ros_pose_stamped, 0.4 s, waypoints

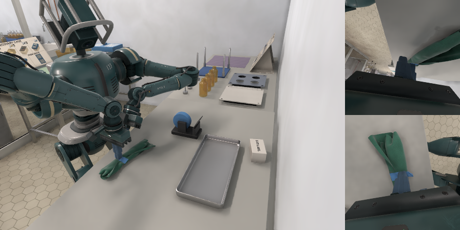R 330 -111 911, -4 0 -100, -99 -13 4, 0. L 275 -54 918, 11 -65 -75, 99 17 0, 0. Base. Camera 933 -485 1440, -57 67 -48, 77 63 -5
right_pose: {position: {x: 0.3303, y: -0.1112, z: 0.9113}, orientation: {x: 0.751, y: -0.660, z: -0.016, w: 0.014}}
right_gripper: {position: 0.0000}
left_pose: {position: {x: 0.2747, y: -0.0542, z: 0.9181}, orientation: {x: 0.603, y: 0.715, z: -0.230, w: 0.270}}
left_gripper: {position: 0.0000}
base: {forward: 0.0000, left: 0.0000, turn_left: 0.000}

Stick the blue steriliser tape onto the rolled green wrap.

right_pose: {position: {x: 0.3293, y: -0.1111, z: 0.9083}, orientation: {x: 0.751, y: -0.660, z: -0.016, w: 0.014}}
right_gripper: {position: 0.0025}
left_gripper: {position: 0.0019}
